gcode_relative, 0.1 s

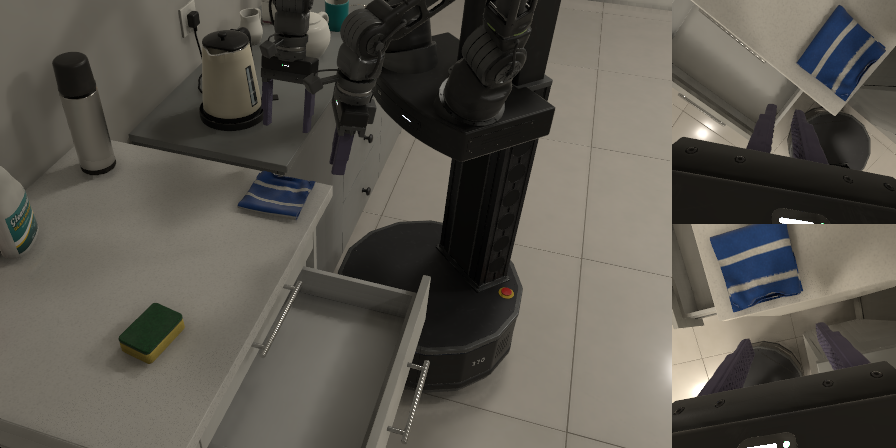R 493 72 1016, 17 17 -97, 70 -71 0, 80. L 489 306 1056, 16 -6 -98, -34 -94 0, 22. Camera 963 1244 1807, -34 -68 -65, -89 45 0

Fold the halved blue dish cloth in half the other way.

M2
